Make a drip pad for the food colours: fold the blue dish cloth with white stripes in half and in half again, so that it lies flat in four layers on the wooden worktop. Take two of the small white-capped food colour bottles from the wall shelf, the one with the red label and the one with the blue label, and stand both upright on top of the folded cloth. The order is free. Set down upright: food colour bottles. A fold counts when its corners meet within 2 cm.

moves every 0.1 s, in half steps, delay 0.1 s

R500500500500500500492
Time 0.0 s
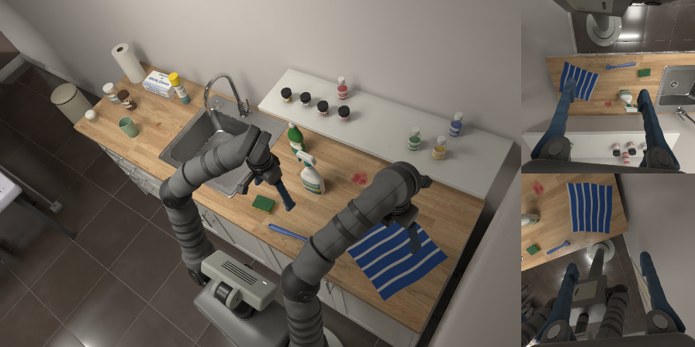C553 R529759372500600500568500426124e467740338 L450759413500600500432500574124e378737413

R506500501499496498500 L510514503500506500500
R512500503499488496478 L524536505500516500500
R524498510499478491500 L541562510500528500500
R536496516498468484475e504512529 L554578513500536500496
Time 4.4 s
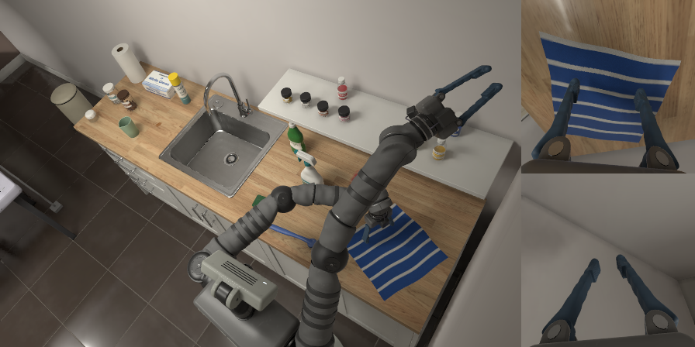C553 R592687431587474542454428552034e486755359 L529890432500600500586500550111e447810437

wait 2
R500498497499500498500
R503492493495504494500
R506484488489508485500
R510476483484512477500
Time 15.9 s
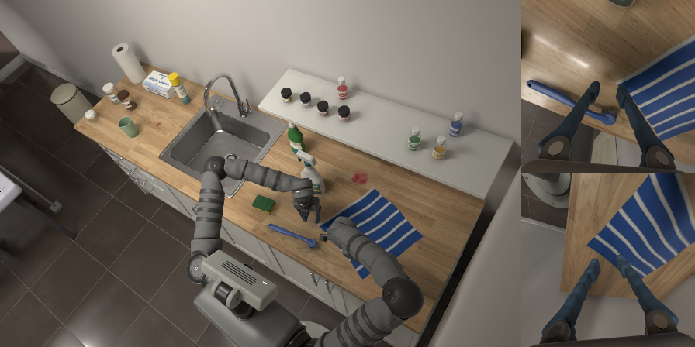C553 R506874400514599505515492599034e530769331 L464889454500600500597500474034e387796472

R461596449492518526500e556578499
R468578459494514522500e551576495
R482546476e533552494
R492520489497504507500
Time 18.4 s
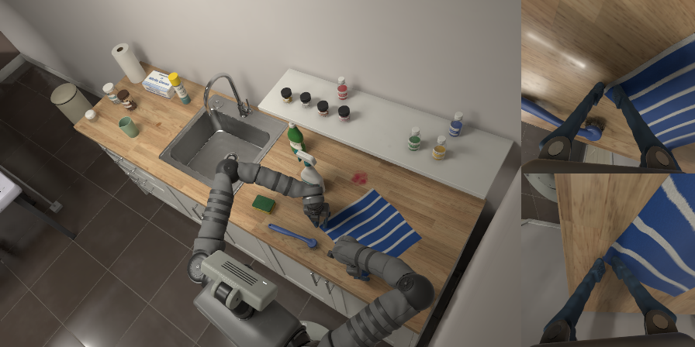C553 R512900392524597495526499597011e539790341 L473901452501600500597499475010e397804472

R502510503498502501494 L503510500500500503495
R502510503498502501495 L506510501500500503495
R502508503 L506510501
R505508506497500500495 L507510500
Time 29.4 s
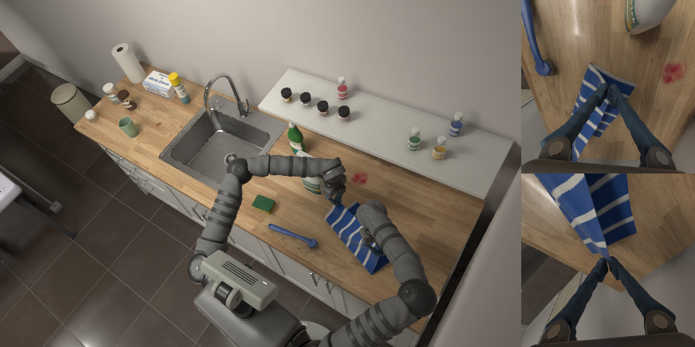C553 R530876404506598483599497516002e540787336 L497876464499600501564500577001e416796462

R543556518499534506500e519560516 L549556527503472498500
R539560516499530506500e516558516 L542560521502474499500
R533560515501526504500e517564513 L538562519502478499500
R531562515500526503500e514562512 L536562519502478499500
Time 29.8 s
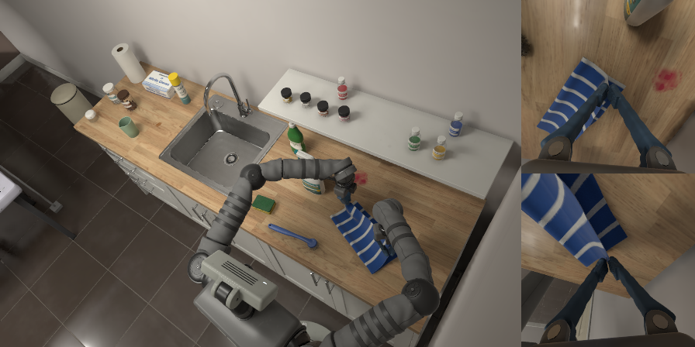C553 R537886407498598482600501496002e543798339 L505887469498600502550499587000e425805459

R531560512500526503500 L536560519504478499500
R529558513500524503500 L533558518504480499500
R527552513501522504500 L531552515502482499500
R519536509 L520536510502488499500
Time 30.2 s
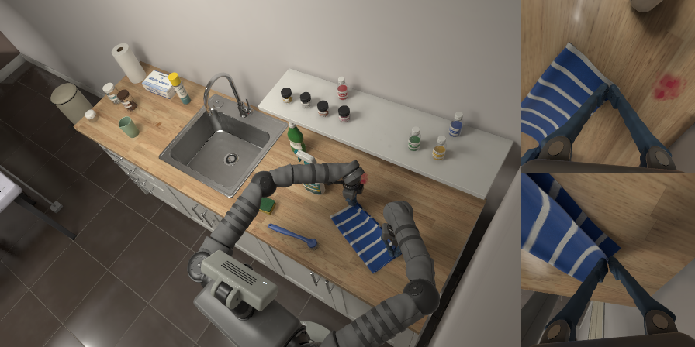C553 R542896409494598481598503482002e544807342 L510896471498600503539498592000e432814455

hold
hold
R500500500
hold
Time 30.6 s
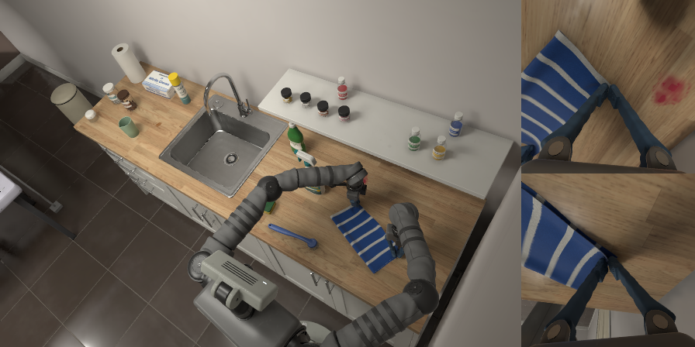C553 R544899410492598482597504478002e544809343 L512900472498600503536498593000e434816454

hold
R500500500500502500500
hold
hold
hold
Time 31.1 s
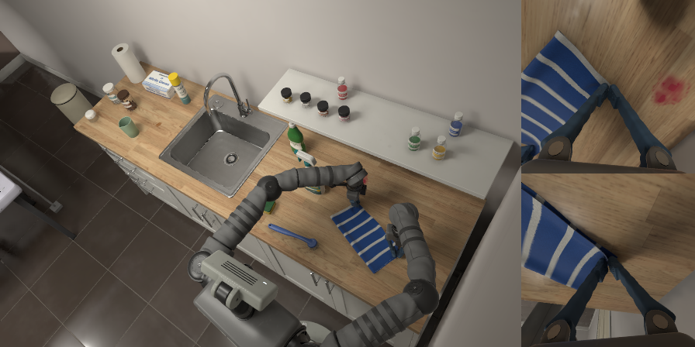C553 R544899410492598482597504477002e544809343 L512900472498600503536497593000e433815454

hold
hold
hold
hold
hold
hold
hold
hold
hold
L502500499
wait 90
R498498501500500500510 L500498500500500500508
R498498501500500500512 L500498500500500500514
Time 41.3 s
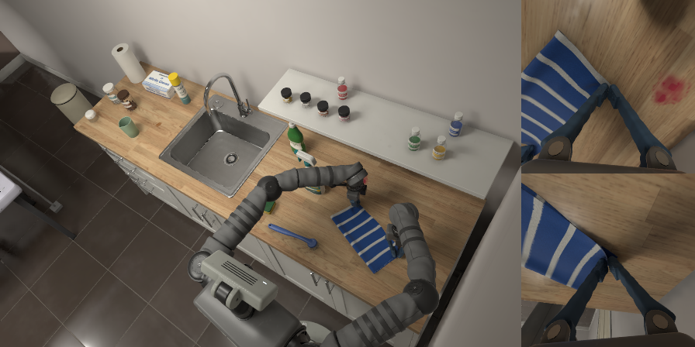C553 R544899410492598482597504477002e544809343 L512900472498600503536497593000e434815454

R500496500 L500496500
R497494500500500500510 L500494500500500500510
R491478501499500498500 L497478492499498498500
R479462505498504497500 L493462480499496498500
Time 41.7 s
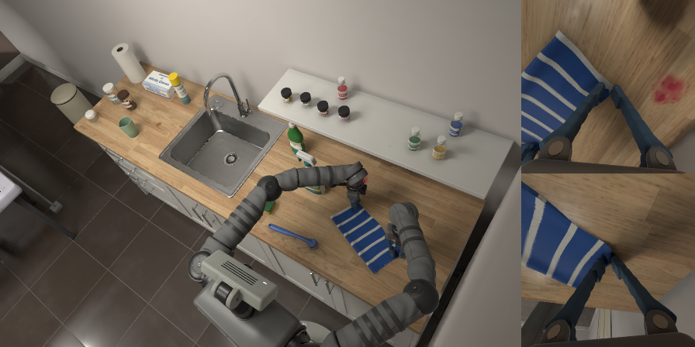C553 R543898410492598482597504477013e544808343 L512898472498600503536498593013e433814454

R460458509496508491500e488474514 L488458462500490497500
R448468510493512487500e484476522 L483468448501488494500
R459482508e487486519 L486482461499490496500
R478492504496504495500 L492492479
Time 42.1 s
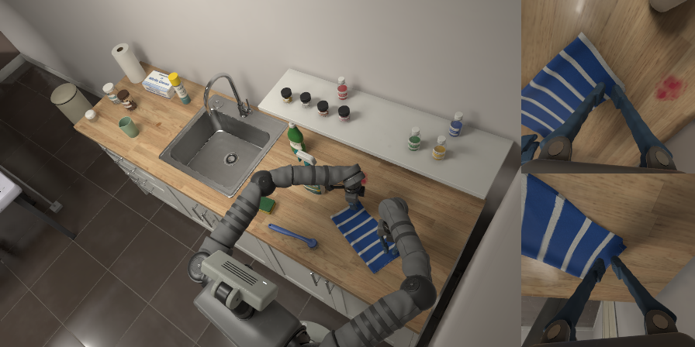C553 R535891412497598480596497472013e542803345 L509892464501600504529496596012e428808457

hold
R500500500
hold
hold
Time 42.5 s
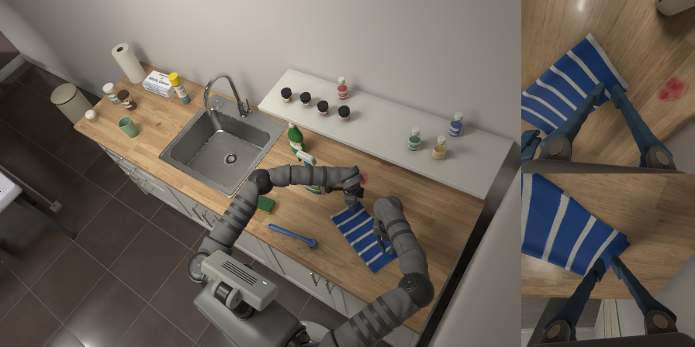C553 R535891412497598479596496471013e541803346 L509892464501600503529497596012e427808457

hold
R501520502 L501522502
R504540502500500500503 L504540502500500500503
R505552504 L505552504
R506546501500500500517 L506544505502500499517
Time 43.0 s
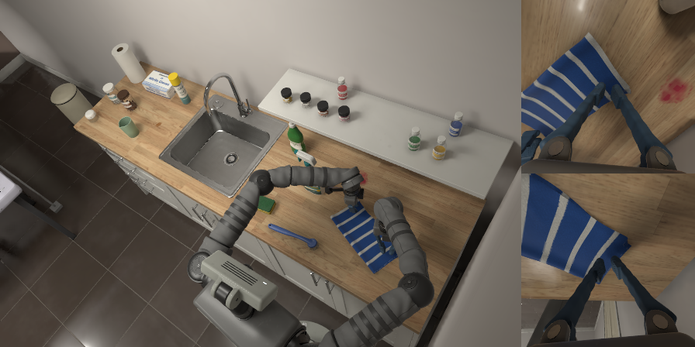C553 R536896412497598479596497471013e542807347 L510896464501600503529497596012e429811457

R506530501 L504530505
R504514499500500500530 L504514505500500500519
R508506497 L503508508
R511510495500500500514 L504510512500500500515
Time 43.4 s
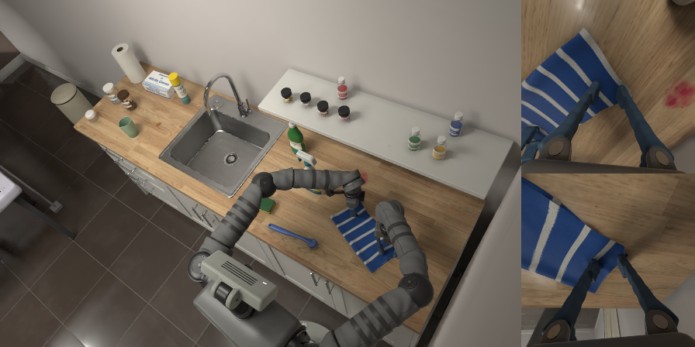C553 R537899413497598479596497471043e542809347 L511900465501600503529497596042e430813457

R517510493 L504510516
R515510494499500498511 L503512515501500502511
R519510492 L504512519
R517510493 L503512515
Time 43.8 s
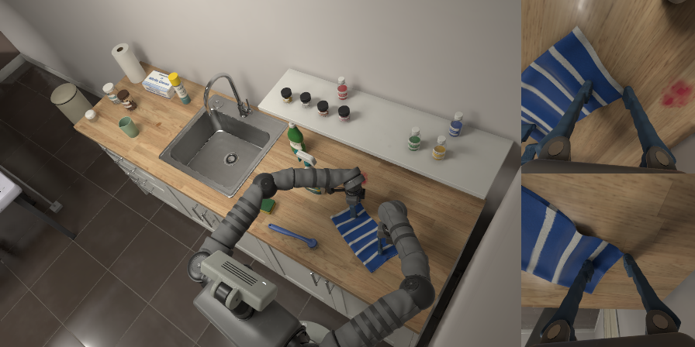C553 R539899412497598480596498471066e543809346 L511900467501600502529498596066e431814456

R517510493 L504512516
R515508494 L504508516
R509494496 L503496510
R505478496 L499478506
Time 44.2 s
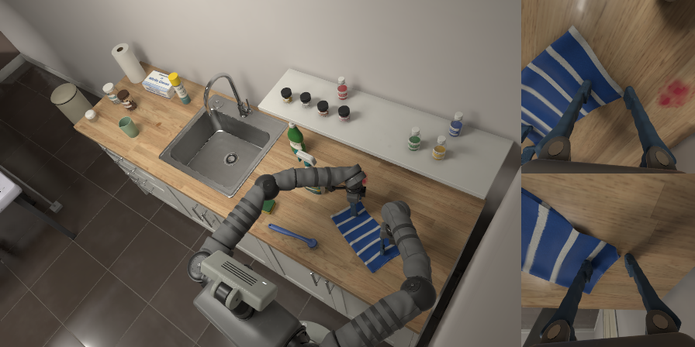C553 R541899411496598480596498471066e543809345 L512900470500600502529498596066e432815455

R496454501 L498456497
R490440503 L497440492
R491454501 L497454492
R496478501
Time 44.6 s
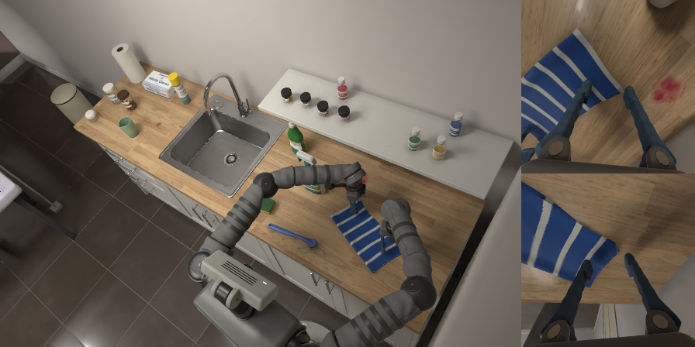C553 R541892411498598480596496471066e542804344 L512892469501600503529497596066e430809456

L499494498500500500500
hold
hold
R500504503500498500460 L498500497500510500500
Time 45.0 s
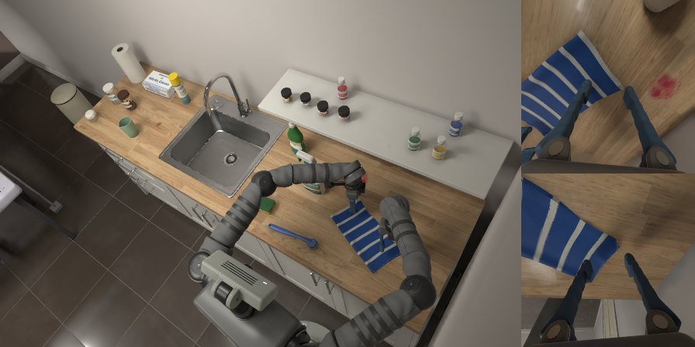C553 R540890411498598479596496471066e542804344 L512891469501600503529496596066e430809456

R500510507502496499460 L495500494500522500500
R497514510503494498460 L490498490500534500500
R495516511505494496460 L486498488500540500500
R495520511503494498463 L485500486500544500500
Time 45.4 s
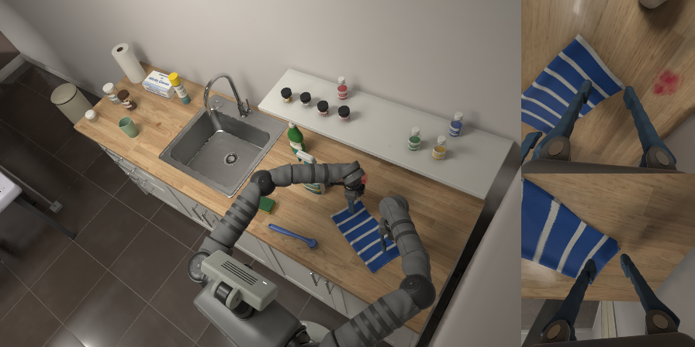C553 R540892412499598480596496474027e542805345 L510890468501600503543496590066e428808457

R499524508503496498500 L485500486500546500500
R501530504 L485500486500546500500
R504532499 L485498486498546501500
R516526496 L486498488498546501500
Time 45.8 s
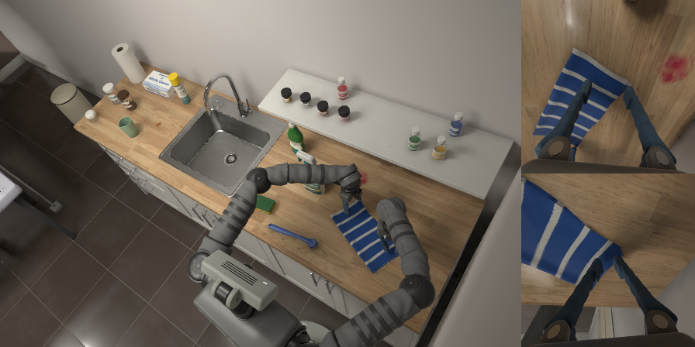C553 R540896414501598482597495476001e543808346 L508890465502600503567496575066e425806459

R530518493 L486498488500546500500
R536510491 L485498486500546500500
R535506490 L485498486500546500500
R527508493 L485500486498544501500
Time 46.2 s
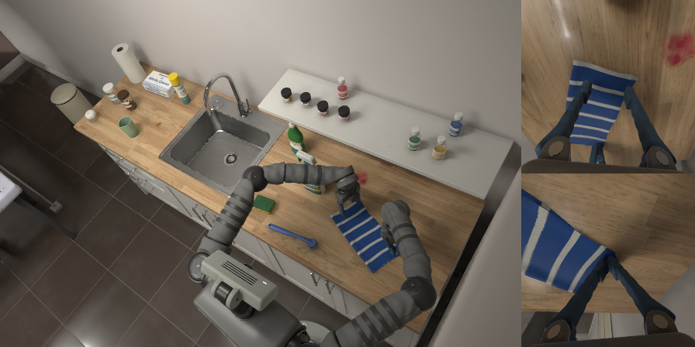C553 R545900412501598482597495476000e544810344 L505890463503600502585496552066e422805461

R515510497 L485500486498544501500
R504510499 L485500486500546500500
R502504499 L487500485500546500500
R502490499 L488500487500546500500
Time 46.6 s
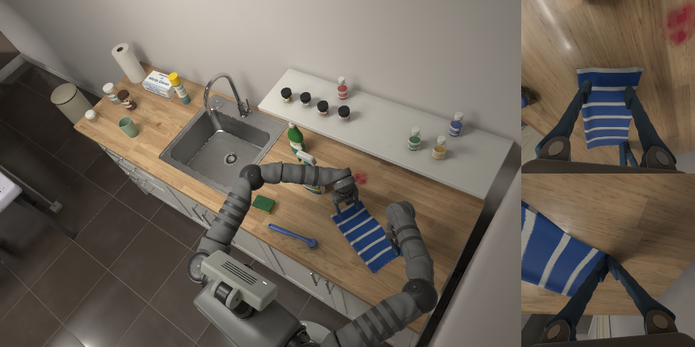C553 R547900412500598482597495476000e544811344 L502890460503600501597496526066e419804462

R497472500499500498540 L487500489500546500500e491488501
R481458504500502500540 L487502489500546500500
R461456508500504500540 L489502488500544503500
R455470506500516497540 L490504490500544503500
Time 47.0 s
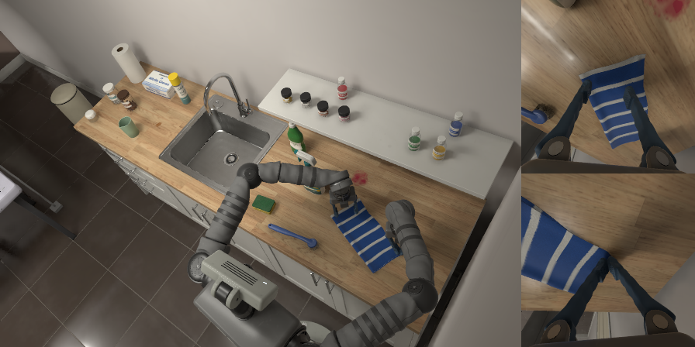C553 R545895412501598482597495475005e544807344 L500890458504600500600496497066e418802463

R457484502504528495540 L490504490501546502500
R462494495504536495527e494468495 L489504488501546502500
R464498494504538495500 L489504488501546502500
R465500493504540495500 L490504490501546502500
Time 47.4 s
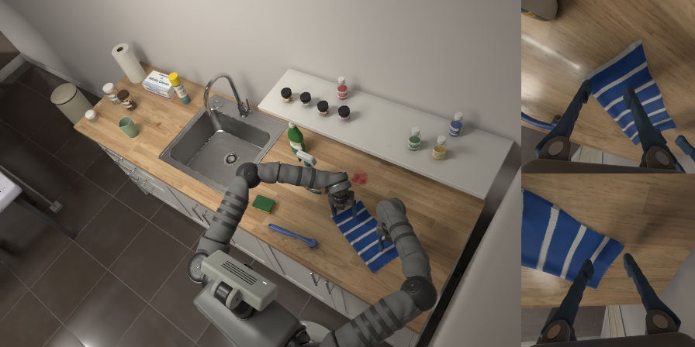C553 R537892412501599484590492456066e542802343 L498891456502600500594498465066e417802463

R464502494505540494500 L490504490500546500500
R461500494506540495500 L490504490500544500500
R457500494508540497500 L490504490500544503500
R450500496510540497500 L490504490500546503500
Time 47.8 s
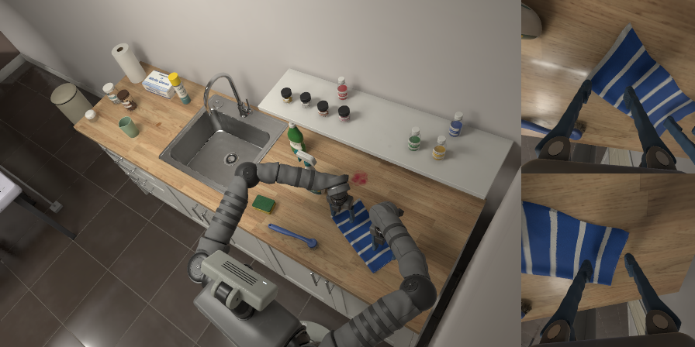C553 R531893411501599487577491437066e541797342 L497891454502600500582498443066e416802463

R446500497510538497500 L492504489501546502500
R443500497512538499500 L490504490501546502500
R444500498512536499500 L490504490501544502500
R452500498512532499500 L491504491501538502500
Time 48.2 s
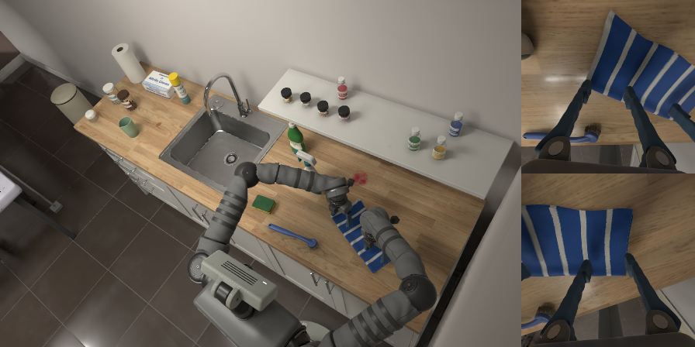C553 R520893411500600495557496418066e540793341 L495892452500600500559500419066e416801463

R460502499509524499500 L493506493500530500500
R476516500506516501500 L496516495500518500500
R490528500 L498530497
R497534500 L499534498
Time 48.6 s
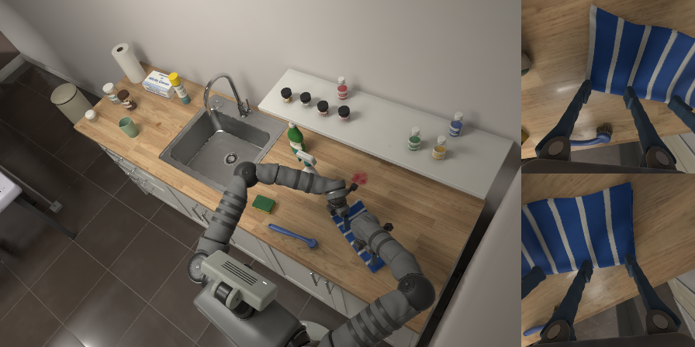C553 R515894410501600499547499412066e540791341 L494894451500600500548500412066e416802463

R500528500 L500528500
L497516500
R499508498 L496508498
R496502498 L495502496
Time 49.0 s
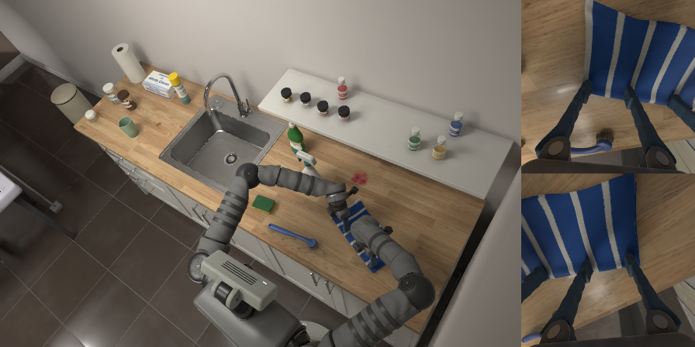C553 R515899410500600499547499412066e540794342 L493899451500600500548500412066e416804464

R492500496 L492500496
R492500496 L492500496
R492498496 L489500495
L492500496500502500500
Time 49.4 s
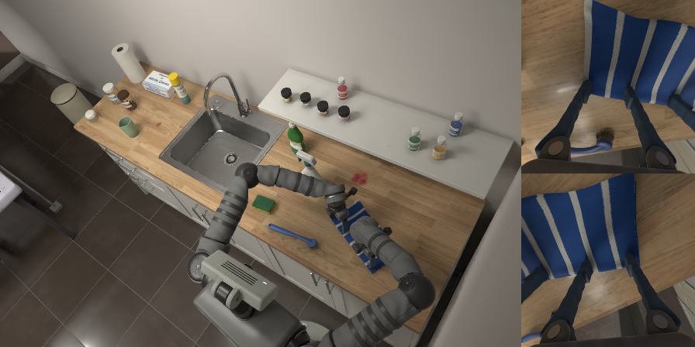C553 R513899410500600499547499412066e540793342 L492899450500600500548500412066e415804464

R497496500 L496496498
R500482500 L500480500
R500464500 L503464500
R504454502 L507454503
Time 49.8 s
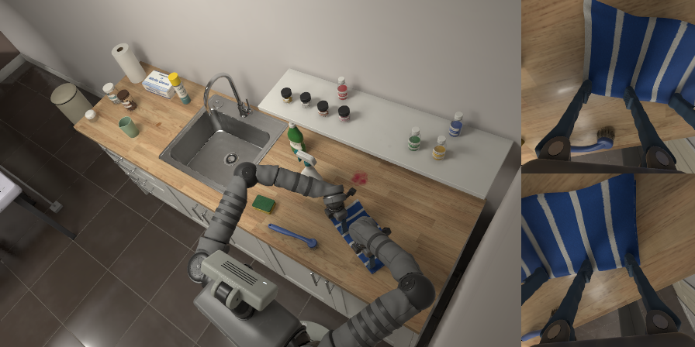C553 R513897410500600499547499412066e540792341 L491897450500600500547500412066e414802464

R508454504 L510454503
R509470506 L508468504
hold
hold
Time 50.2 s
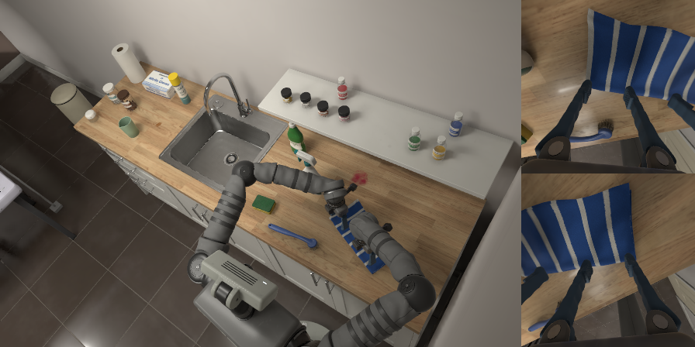C553 R514890410500600499547499412066e539789339 L493890450500600500547500412066e414799463

hold
hold
R511476509503500493496 L500500500500500500486
R524448520506502488491
R537418530510504480500
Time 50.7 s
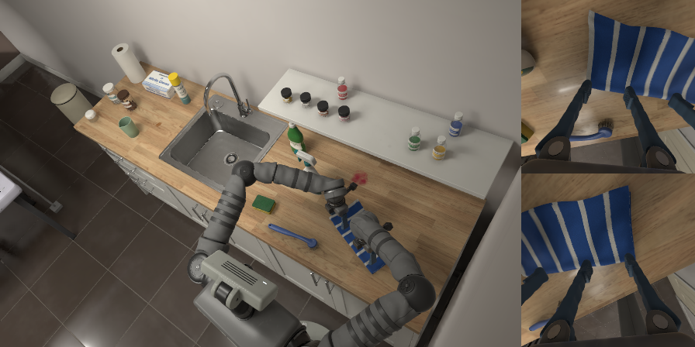C553 R515887411502600500547499412066e538786339 L493890450500600500547500412065e414799463

R543402536511506477491
R547392538512504476500
R550386538512504476496
R551386537512502476500
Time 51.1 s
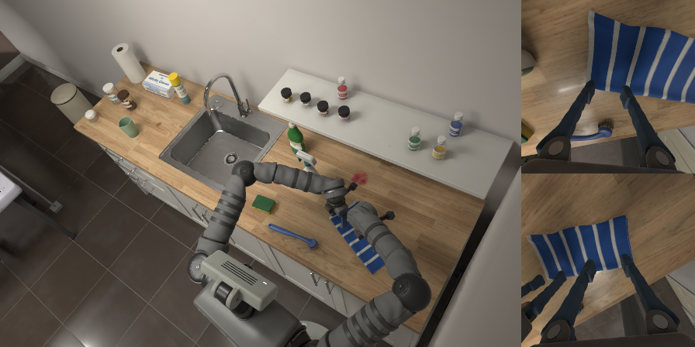C553 R523870417515599507544500410049e533776337 L493890450500600500547500412052e414799463

R550386535511500477500
R549386534512498479500
R549384531512498479496 L505502496
R550384528510496480500 L527504483
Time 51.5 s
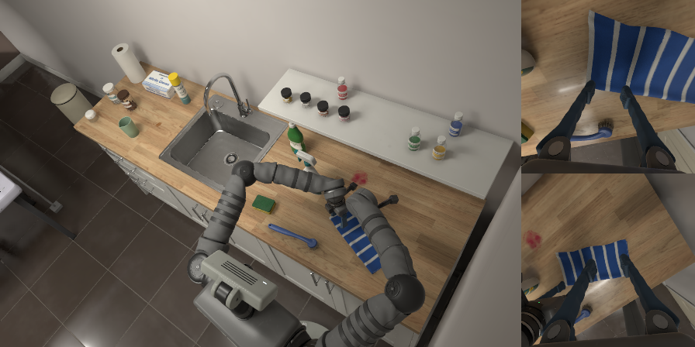C553 R533846425530594516544501410044e528768334 L493890450500600500547500412052e414799463

R549384527510496480500 L551508465
R552384524510494483500 L580512447
R551384523510492483500 L594518435
R551382523509490486500e483478487 L587528440
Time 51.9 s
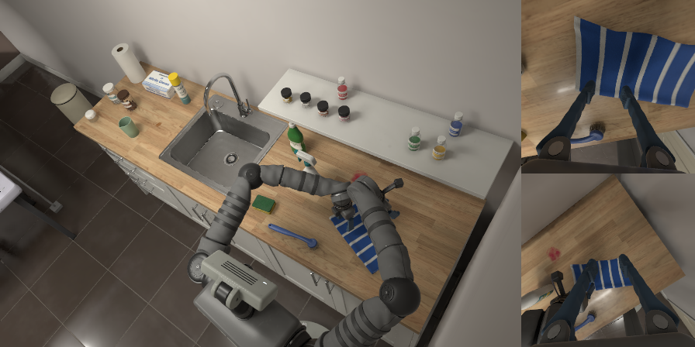C553 R541828429538590522547501412044e525764331 L503891444500600500547500412052e427802456

R550382521509490486500 L569540453500502500500
R550382518509488486500 L540546474
R550384518508488484500 L519546489
R550384518508488484500 L505532496
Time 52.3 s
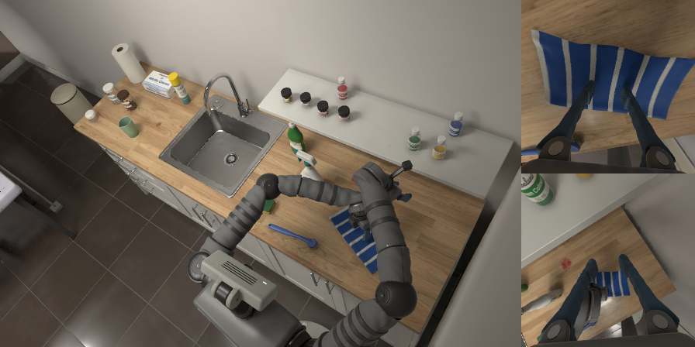C553 R550806432544585529553502415044e523761330 L514898436499600500546500411052e437809450

R550384521509490486500 L500516500500500497490
R553386526511488485500
R559390531514488482500 L500512500500500500490
R566398541518486477500 L498512501500500500490
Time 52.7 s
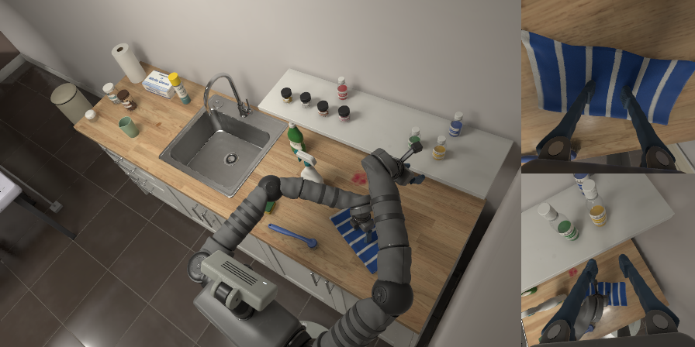C553 R561783437549578539561502420044e521760334 L515900436500600500546500411042e436809450

R572408552520484473500e498508524 L497512500500500500490
R576430561523484471500 L497512500500500500490
R575450569527484469500 L498512501500500500490
R574474575531484468500 L498512501498500501490
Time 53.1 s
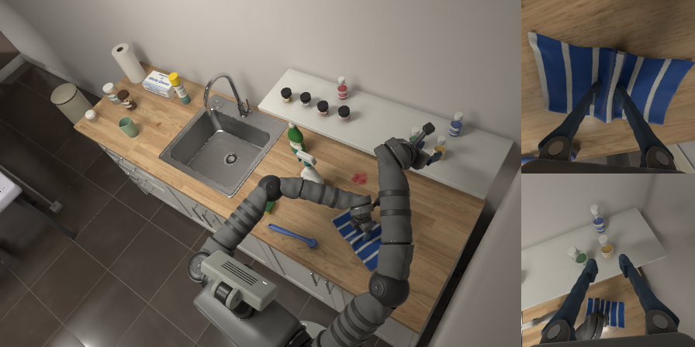C553 R572770445555566551567501426044e521763339 L515900436501600500546500411024e436810450

R571492577531484468500 L497512500500500503490
R569506579532484469500e538542502 L497512500501500502491
R563514578531484471500e535544504 L499512498500500500494
R554518567527486473500 L498510501
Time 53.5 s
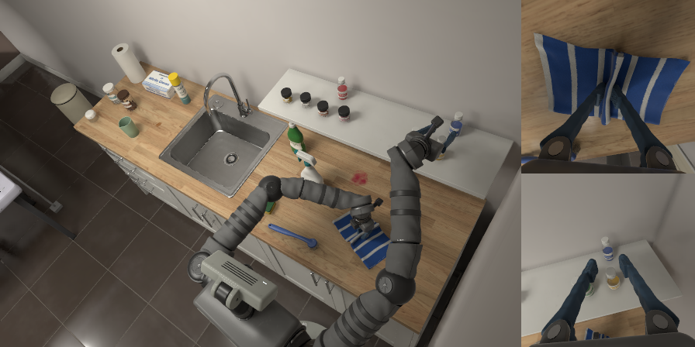C553 R586768461560542568575501434044e527771341 L515901436500600500546500411005e437810450

R541518554524488478500
R523512535515492487500
R510506517
R502502506503498498500
